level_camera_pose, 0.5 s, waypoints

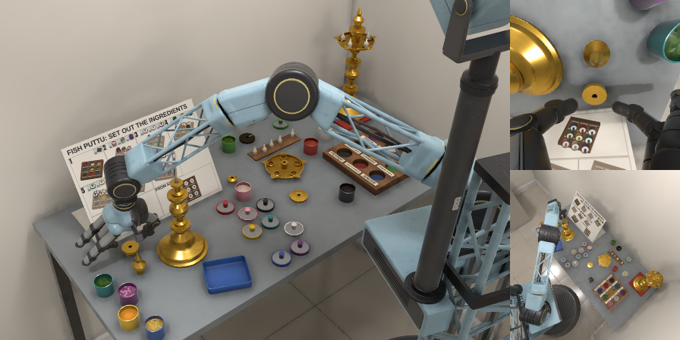R -342 1232 1218, -10 97 20, -90 1 -44, 56, tips 0 -40 164, 30 124 157, 0 39 166, -30 125 157. Base. Camera 1284, 0 63 78, 100 0 0
R415808554490597520410501456056t500500500i500500500m500500500r500500500 B500500500

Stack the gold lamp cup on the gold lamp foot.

R414814555490597521410500455055t500500498m500499499
